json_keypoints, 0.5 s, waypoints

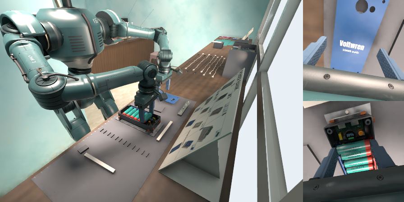R 478 -42 59, -1 0 -100, 0 -100 0, 64. L 424 216 43, 0 0 -100, -4 -100 0, 100. Base. Camera 754 -465 462, -43 72 -54, 85 52 2
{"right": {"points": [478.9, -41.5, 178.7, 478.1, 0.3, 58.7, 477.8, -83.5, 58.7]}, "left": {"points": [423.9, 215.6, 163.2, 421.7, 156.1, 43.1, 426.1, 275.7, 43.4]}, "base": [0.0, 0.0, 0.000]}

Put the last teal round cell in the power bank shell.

{"right": {"points": [478.7, -41.2, 176.9, 478.1, 8.2, 56.9, 477.8, -90.5, 56.9]}, "base": [-0.2, -0.1, 0.000]}
